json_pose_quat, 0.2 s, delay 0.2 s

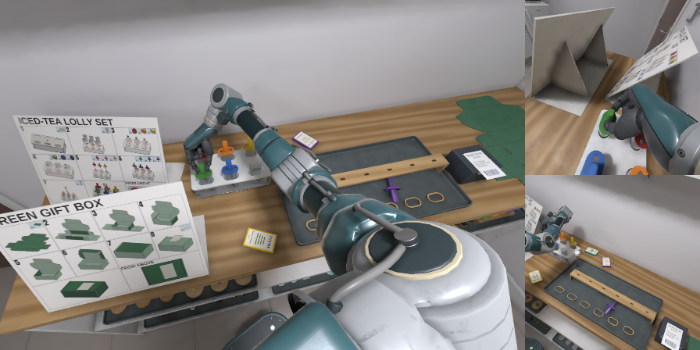R 584 -137 1011, -38 20 -90, 39 92 4, 4, tips 16 33 124, 16 60 125, 7 45 63, -10 43 56, -22 42 51. Base. Head -34 54. Camera 115 -45 1590, 48 -33 -82, -57 -82 0
{"arm": {"position": [0.584, -0.137, 1.011], "rotation": [0.213, -0.188, -0.957, -0.061], "gripper": 0.004, "thumb": [0.016, 0.033, 0.124], "index": [0.016, 0.060, 0.125], "middle": [0.007, 0.045, 0.063], "ring": [-0.010, 0.043, 0.056], "little": [-0.022, 0.042, 0.051]}, "base": [0.000, 0.000, 0.000], "head": [-0.601, 0.950]}

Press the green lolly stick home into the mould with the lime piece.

{"arm": {"position": [0.584, -0.136, 1.009], "gripper": 0.000, "thumb": [0.018, 0.051, 0.118], "index": [0.019, 0.043, 0.119], "ring": [-0.011, 0.042, 0.056], "little": [-0.021, 0.042, 0.051]}}
